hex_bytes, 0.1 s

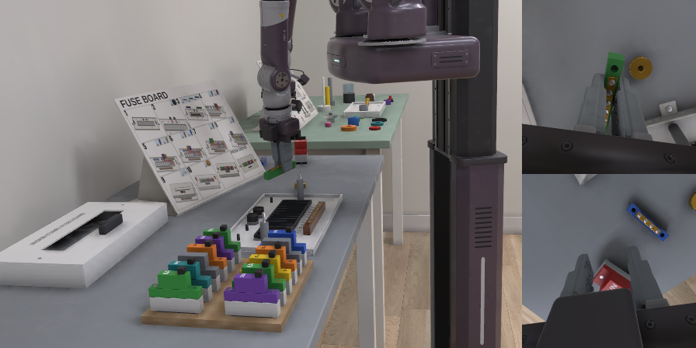R 30 301 1930, -8 98 -17, -67 7 74, 40. L 34 364 1659, 5 99 13, 71 6 -70, 13. Base. Camera 427, -1 22 97, 100 6 0

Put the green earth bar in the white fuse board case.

7FD82E80A7F67D376E9267C281B7FC7ED7CF753FFF800800800
